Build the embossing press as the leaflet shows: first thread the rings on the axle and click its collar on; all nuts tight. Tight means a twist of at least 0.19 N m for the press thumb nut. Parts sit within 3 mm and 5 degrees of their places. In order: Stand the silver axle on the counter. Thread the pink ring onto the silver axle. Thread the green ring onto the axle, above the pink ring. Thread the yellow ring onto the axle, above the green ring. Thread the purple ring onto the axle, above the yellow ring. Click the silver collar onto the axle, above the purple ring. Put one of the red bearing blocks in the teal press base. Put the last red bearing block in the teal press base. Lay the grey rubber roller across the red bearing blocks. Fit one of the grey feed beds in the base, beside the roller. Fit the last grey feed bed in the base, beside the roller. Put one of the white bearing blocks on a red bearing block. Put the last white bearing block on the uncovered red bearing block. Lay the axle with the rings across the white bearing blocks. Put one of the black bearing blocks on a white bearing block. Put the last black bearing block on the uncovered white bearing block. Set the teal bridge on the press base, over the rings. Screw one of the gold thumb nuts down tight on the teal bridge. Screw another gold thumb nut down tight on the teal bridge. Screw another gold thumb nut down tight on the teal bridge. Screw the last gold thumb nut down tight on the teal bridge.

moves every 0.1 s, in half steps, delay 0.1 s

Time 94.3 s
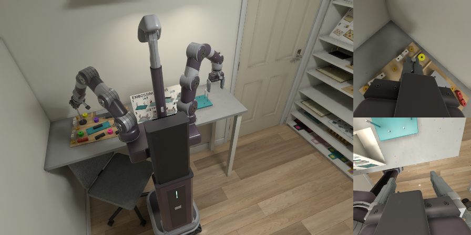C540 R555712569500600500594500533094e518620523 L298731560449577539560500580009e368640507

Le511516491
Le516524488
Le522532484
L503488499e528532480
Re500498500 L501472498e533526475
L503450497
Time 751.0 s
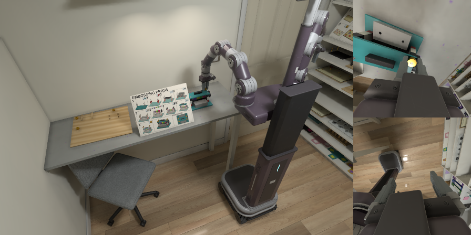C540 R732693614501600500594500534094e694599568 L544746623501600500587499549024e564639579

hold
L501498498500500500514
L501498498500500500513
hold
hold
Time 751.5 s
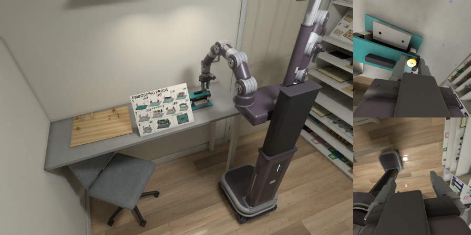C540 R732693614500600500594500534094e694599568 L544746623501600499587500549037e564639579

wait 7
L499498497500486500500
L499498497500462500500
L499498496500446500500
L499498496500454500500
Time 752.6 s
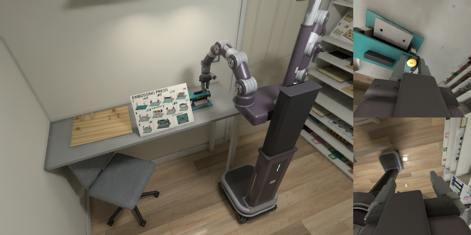C540 R732693614500600500594500534094e694599568 L544746623501600499576500565037e564639579

L501498498500478500500
hold
hold
L499500497
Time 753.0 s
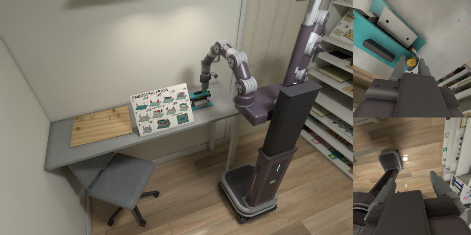C540 R732693614500600500594500534094e694599568 L544746623501600499565500576037e564639579

hold
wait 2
L499498497500500500492
hold
L501498498500500500492
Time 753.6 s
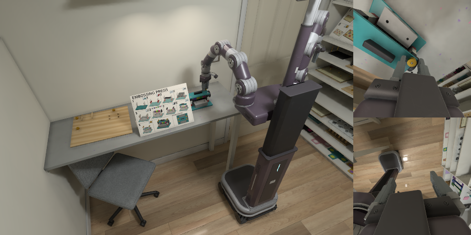C540 R732693614500600500594500534094e694599568 L544746623501600499565500576029e563639579

hold
L501498496500500500492
hold
hold
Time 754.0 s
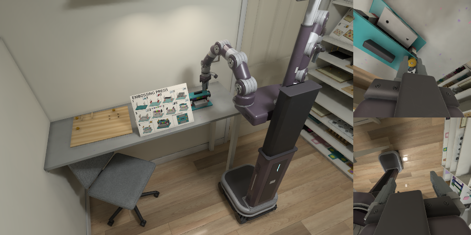C540 R732693614501600500594500534094e694599568 L544746623501600499565500576023e564639579

hold
hold
L499498497
hold
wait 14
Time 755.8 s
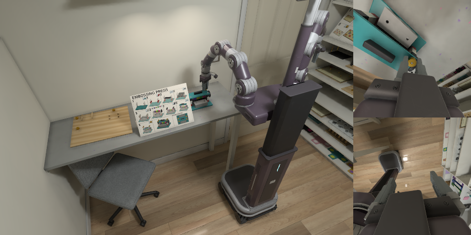C540 R732693614500600500594500534094e694599568 L544746623501600499565500576022e563639579

hold
L499498497502504501500
L499498497502512501500
L499498497500520500500
L501498496500522500500
L501498496500524500500
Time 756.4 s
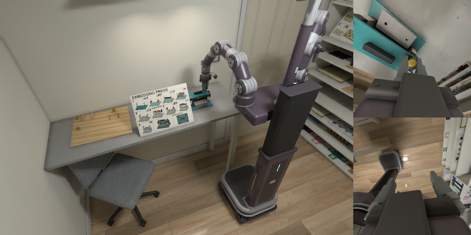C540 R732693614500600500594500534094e694599568 L544746623501600500572500569022e564639579

L499498497500492500500
hold
hold
hold
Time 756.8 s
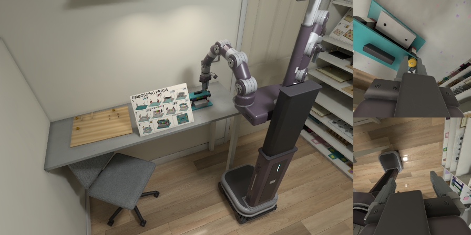C540 R732693614500600500594500534094e694599568 L544746623501600500572500570022e564639579

hold
L499498497500498500515
hold
hold
hold
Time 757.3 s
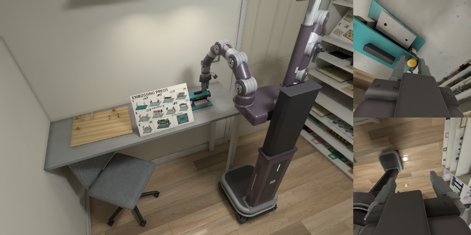C540 R732693614500600500594500534094e694599568 L544746623501600499571500570037e564639579

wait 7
L501494498
L501488498
L499482497
L499474496
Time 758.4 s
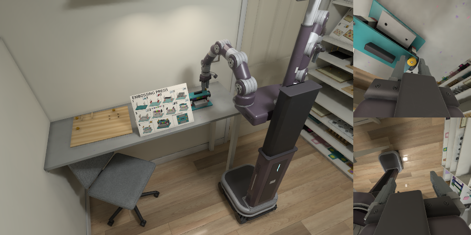C540 R732693614500600500594500534094e694599568 L544744623501600500571500570037e564638578

L499464496
L499458496
L498464480500498500500
L497472463500496500505
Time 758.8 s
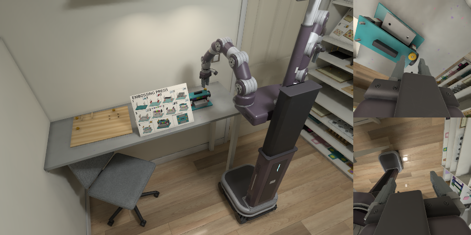C540 R732693614500600500594500534094e694599568 L544736621500600500571500571037e565632575

L495468444500494500500
L495462433500492500503
L495462425500492500500
L494466422500492500500
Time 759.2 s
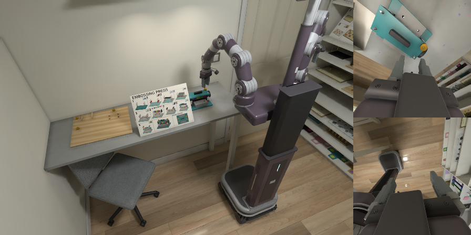C540 R732693613500600500594500534094e694599568 L543729608500600501567499574040e566622564

L495472420498492499500
L495478420498494499500
L496484417498496499500
L497486415498496499500
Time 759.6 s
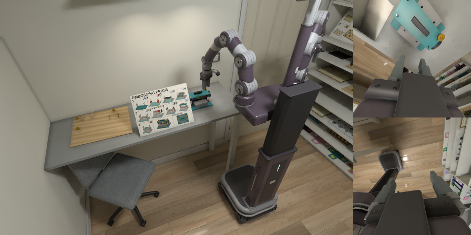C540 R732693614500600500594500534094e694599568 L542724591500600501563499578040e567614553

L497488413498496499500
L497486415497496501500
L497486415497496501500
L497488415498496499500
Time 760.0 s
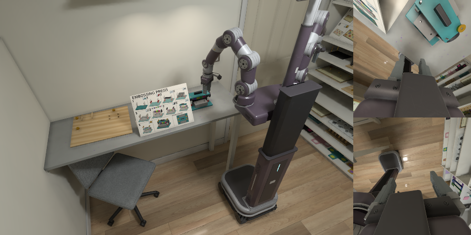C540 R732693613500600500594500534094e694599568 L541721572500600501561499579040e570608541

L496490417498496499500
L494490422498496499500
L495492439e507486473
Re501498503 L496494461497498501500e500488487
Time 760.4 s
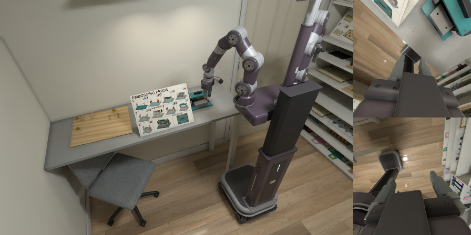C540 R732693613500600500594500534094e695599568 L540719556501600502559498581040e572605532

L498498480
hold
hold
hold
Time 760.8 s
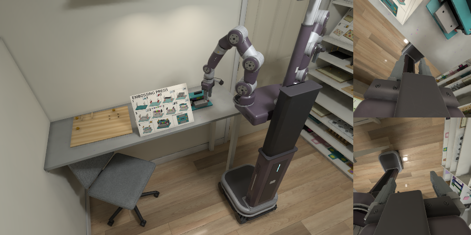C540 R732693613500600500594500534094e695599568 L540719554500600501558500581040e572604531

hold
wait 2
L498500499
hold
hold
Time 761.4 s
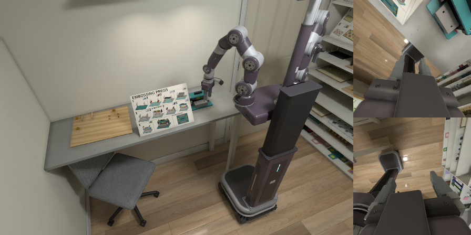C540 R732693613500600500594500534094e695599568 L540719554500600500558500581040e572604531

hold
B500503500
B501509500
B502515500
B502521500
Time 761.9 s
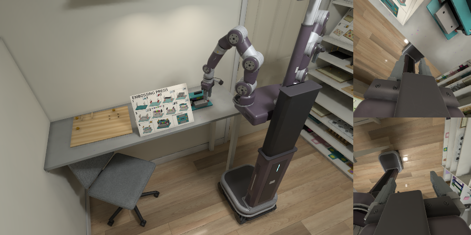C540 R730693613500600500594500534094e691599567 L538718554499600500558500581040e569604530

B503528500
B503534500
L496500499 B504539500
B504543500
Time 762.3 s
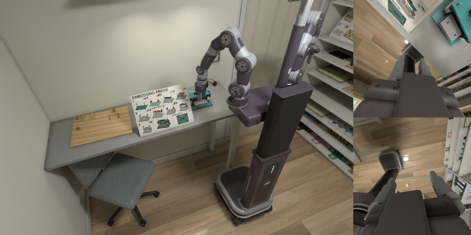C540 R717693610500600500594500534094e677599563 L525719550500600500558500581040e554604527

B505548499
B506553499
B506557500
B506561500
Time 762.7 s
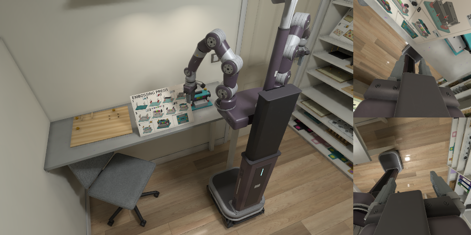C540 R696693604500600500594500534094e654599558 L504718545500600500558500581040e532604521

B506564500
B506567500
B507569500
B508570500
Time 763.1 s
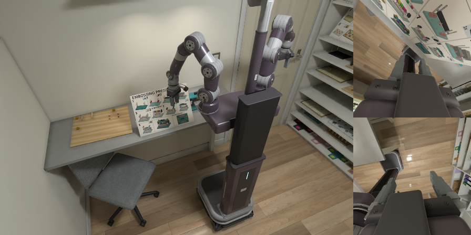C540 R667693597500600500594500534094e626599551 L475719538500600500558500581040e503604514

B507571500
B507572499
B507572499
B507571500
